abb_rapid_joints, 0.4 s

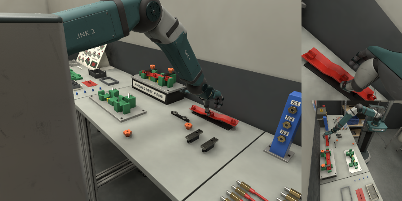R joints 79 66 72 -14 0, 225 -742 44, 6 -30 -95, 19 -93 31, 50, tips 15 14 124, 21 79 125, 4 80 125. Torso joints 736. Base. Camera -334 -100 445, 79 -44 -42, -47 -88 3
MoveAbsJ [78.6,66.5,72.3,-13.7,0.0], vmax, fine, tool0;
g_MoveTo 50.0;
Set_thumb [15.1,14.4,124.3];
Set_index [21.0,79.3,125.2];
Set_middle [4.3,79.5,125.2];
Set_torso [735.9];
Set_base [0.0,0.0,0.0];

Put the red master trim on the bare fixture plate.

MoveAbsJ [78.5,67.9,71.6,-14.5,0.0], vmax, fine, tool0;
g_MoveTo 50.5;
Set_thumb [15.2,14.0,124.4];
Set_index [21.0,79.8,125.3];
Set_middle [4.3,79.8,125.2];
